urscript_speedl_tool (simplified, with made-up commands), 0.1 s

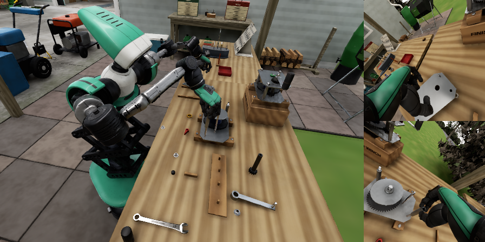R 132 438 601, 0 100 0, 94 0 -35, 6, tips 15 37 123, 24 60 125, 6 56 125, -10 43 56, -22 42 51. L 160 479 1082, 0 100 0, -76 0 -64, 25, tips 17 -19 106, 16 -75 107, 6 -44 75, -10 -40 66, -22 -39 60. Base. Camera 1447, 3 62 78, 100 -5 0

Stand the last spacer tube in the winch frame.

right: speedl(in_tool([-0.002, 0.008, 0.026, 0.00, 0.00, 0.00]), a=5)
right: rq_move(255)
right: set_thumb([0.000, 0.000, 0.000])
right: set_index([0.000, 0.000, 0.000])
right: set_middle([0.000, 0.000, 0.000])
right: set_ring([0.000, 0.000, 0.000])
right: set_little([0.000, 0.000, 0.000])
left: speedl(in_tool([0.000, 0.000, 0.000, 0.00, 0.00, 0.00]), a=5)
left: rq_move(189)
left: set_thumb([0.000, 0.000, 0.000])
left: set_index([0.000, 0.000, 0.000])
left: set_middle([0.000, 0.000, 0.000])
left: set_ring([0.000, 0.000, 0.000])
left: set_little([0.000, 0.000, 0.000])
set_base([0.000, 0.000, 0.00])
